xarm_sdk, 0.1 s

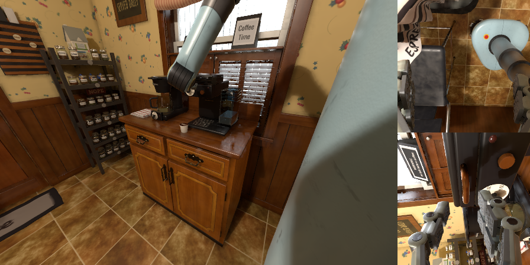R 482 -622 292, 43 -90 -9, -1 9 -100, 36. L 267 331 342, 0 0 -100, 0 -100 0, 104. Camera 120 -79 340, 46 -77 -44, -86 -52 0
right.set_servo_cartesian([482.0, -622.0, 292.0, -95.0, 2.0, -154.8])
right.set_gripper_position(290)
left.set_servo_cartesian([267.0, 330.6, 341.7, -180.0, 0.0, 0.0])
left.set_gripper_position(850)

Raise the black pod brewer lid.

right.set_servo_cartesian([482.7, -624.2, 291.9, -94.6, 1.9, -155.0])
left.set_servo_cartesian([266.9, 330.7, 341.5, -180.0, 0.0, 0.0])
